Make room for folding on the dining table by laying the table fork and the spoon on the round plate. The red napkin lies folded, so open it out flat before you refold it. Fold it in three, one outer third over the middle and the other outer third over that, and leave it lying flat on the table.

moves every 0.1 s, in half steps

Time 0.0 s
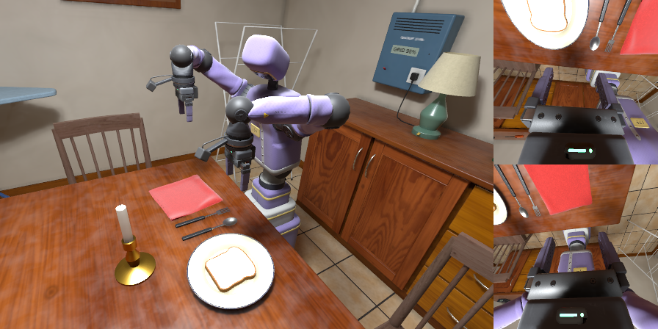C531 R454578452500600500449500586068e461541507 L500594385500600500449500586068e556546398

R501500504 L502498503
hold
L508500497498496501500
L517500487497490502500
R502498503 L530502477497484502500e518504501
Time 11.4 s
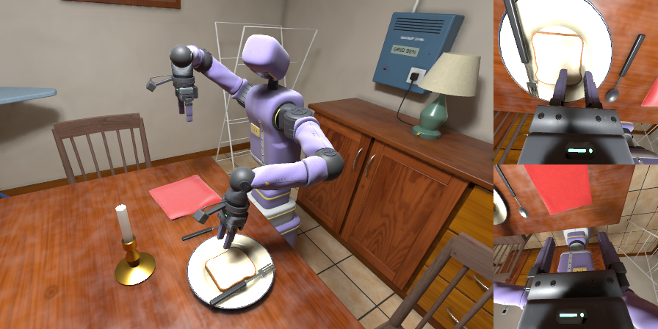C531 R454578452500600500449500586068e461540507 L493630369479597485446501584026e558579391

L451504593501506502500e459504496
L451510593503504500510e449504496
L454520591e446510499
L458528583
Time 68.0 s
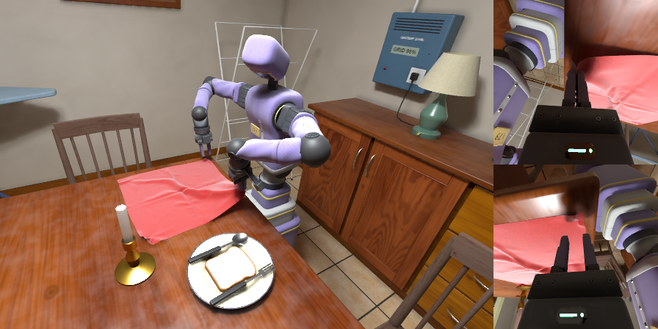C531 R463641501513598488586495551021e463577559 L505630428512595528416525451002e548569390

R506536495491500512500
R503532498
R503526500
R504514502
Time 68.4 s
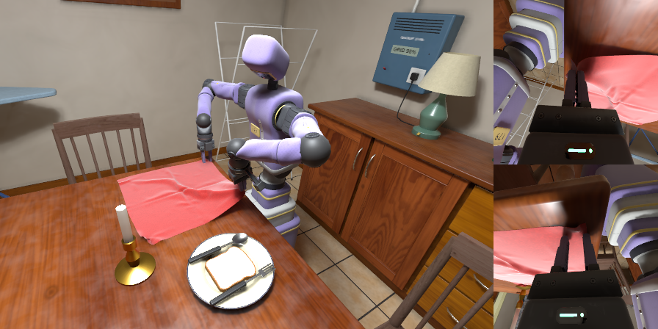C531 R464648500508598485586501551021e462579558 L505630428512595528416525451002e548569390

hold
R501506502
hold
R501506502500500500490
R501506502500500500490
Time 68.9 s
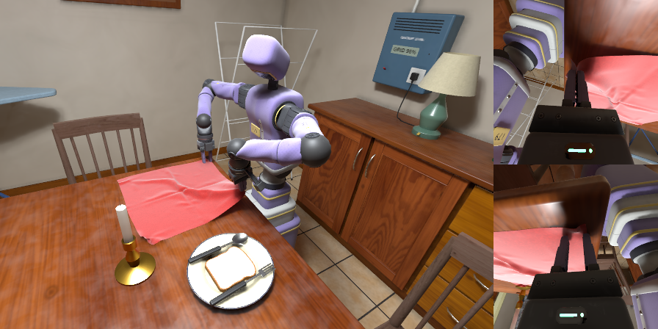C531 R464648500508598485586501551021e462579558 L505630427512595528416525451002e548569390

R501506502500500500490
R500506500498500501494
R500506500498502501494
R501506502500502500500
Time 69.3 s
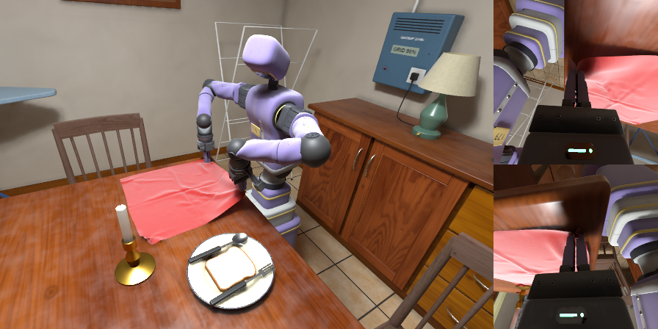C531 R464648500508598484586501551003e462579558 L505630427512595528416525451002e548569390

hold
L501498502
hold
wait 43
R502480503504500492500 L504494502
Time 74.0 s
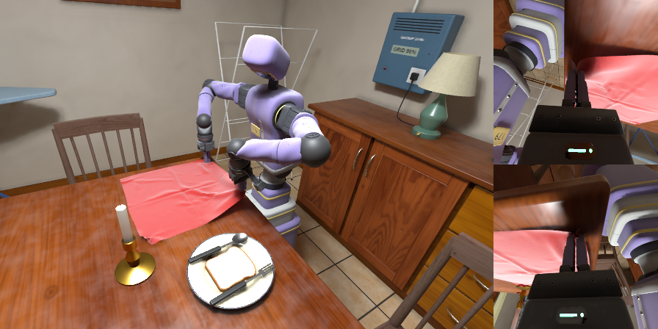C531 R464648500509598485586500551002e462579558 L505630427512595528416525451002e548569390

R504454505509500485500 L507490502500500497500
R505440504511500481500 L507490502
R506438505511500481500 L507490502502500499500
R508434507511498481500 L508488501502498499500
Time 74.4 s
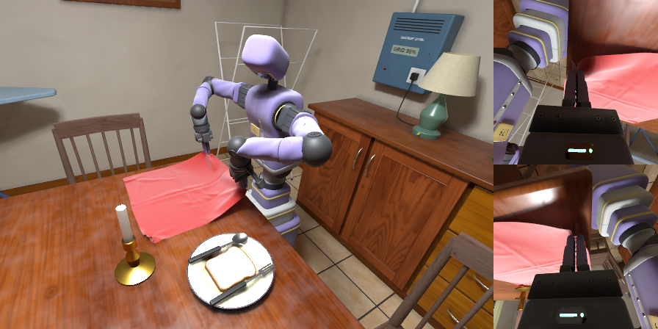C531 R465635501522597493585485550002e462576558 L506628428514595528417527451002e549569390

R512430509513498480500 L508488501
R516420511514500479500e491472489 L507490502e501498502
R520412513514500476500e494470489 L508484504500500497500
R521410514514500476495e495472486 L516462508505500491500
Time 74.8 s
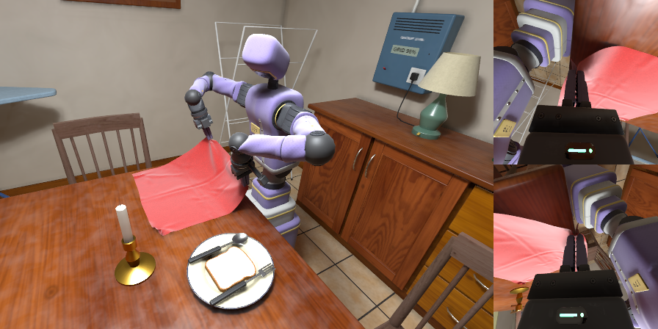C531 R468617503537593502581467548002e461571557 L508624428515594529418529451002e550568390

R521414514514500479500 L524438512511500484500
R515446509509498485500 L530424512511500481500
R508482504 L530424512509502483500
R504496502 L520450510507502490500
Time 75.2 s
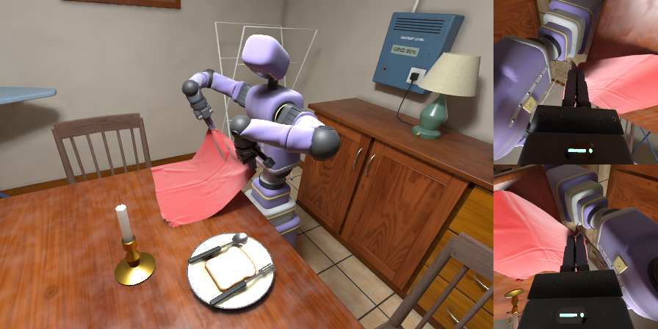C531 R470608504545589507578458547002e461568556 L514609430526590535421541453002e553565391

L509482505504500495500
hold
hold
hold
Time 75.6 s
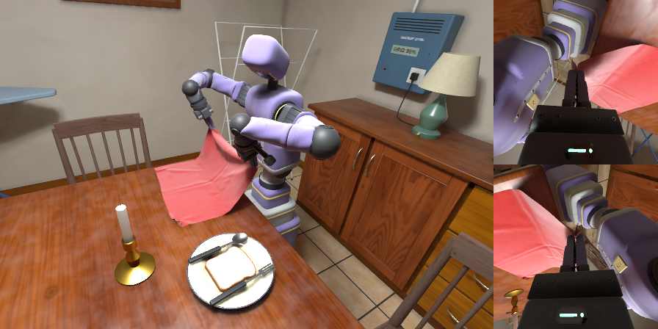C531 R470608504545589507578458547002e461568556 L514608431527589536422542453002e553564391

hold
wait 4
R497532502502500496500 L481534492503500498500e476500498
R490566500504500495500 L462568484505500494500
R479574496505500494500 L453574478504500492500
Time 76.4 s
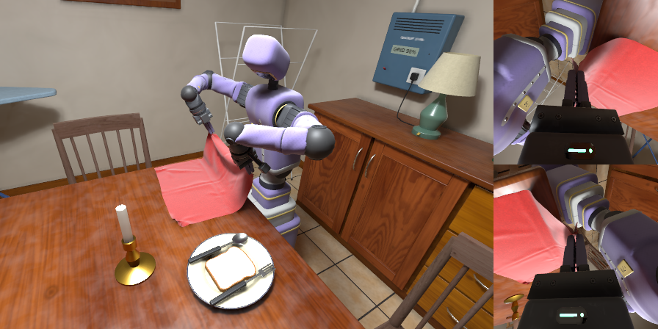C531 R469616504547588508576455546002e460570555 L510615429530587538424546455002e547565391

R470566490505500491500 L450566475502500493500
R461558482505502491500 L450558475502500493500
R456550479505500494500 L450552475505500494500
R459546479505500494500 L456550479505500494500
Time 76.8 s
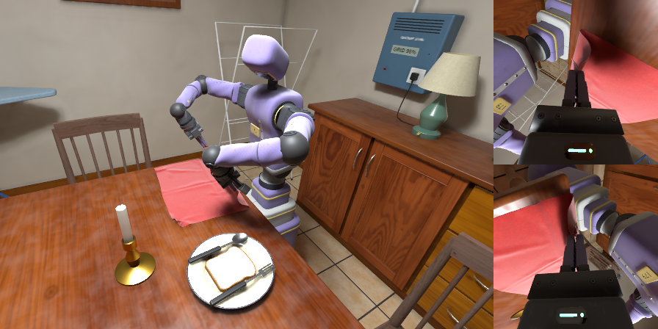C531 R461628501553584511573448544002e454573546 L500627424535584541426552456002e534571392

R467546483505500494500e477516444 L467548483504500492500
R475546487504500495500e483518452 L475546487504500495500
R480544490502500496500e488518459 L480546490502498496500
R484542492502500496500 L484546492502500496500
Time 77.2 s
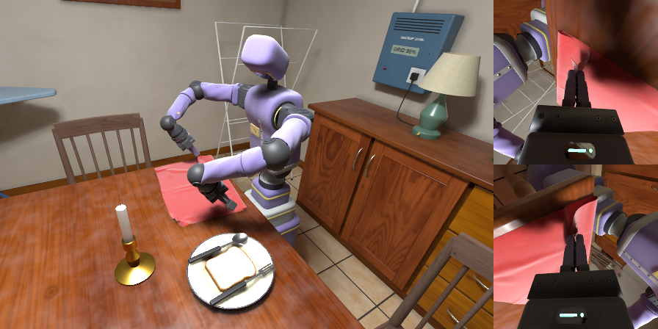C531 R454640498558580515570442542002e450577536 L492639420540580544430558458002e524577395

R485540491502500496500 L487542493504500495500
R494524495 L492526496
R499506498
hold
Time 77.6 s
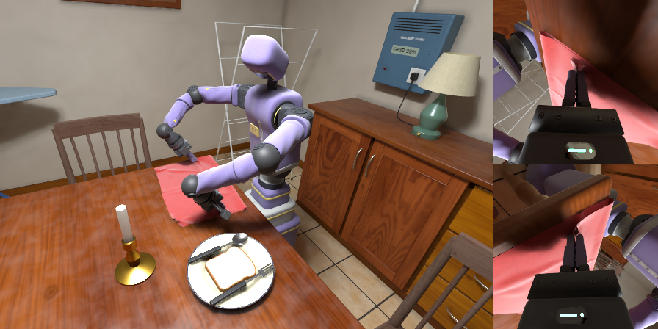C531 R451645496560579515568440541002e449581532 L489646419542579545432560459002e520582398

hold
hold
hold
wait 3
R503498500500500500514 L503498500500500500513
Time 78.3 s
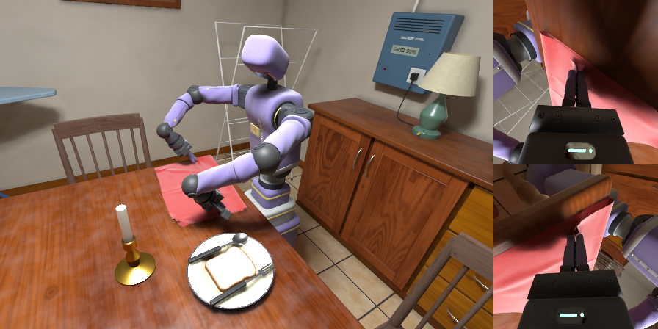C531 R451645496560579515569440541002e449581532 L489645419542579545431560459002e520582398

hold
hold
hold
hold
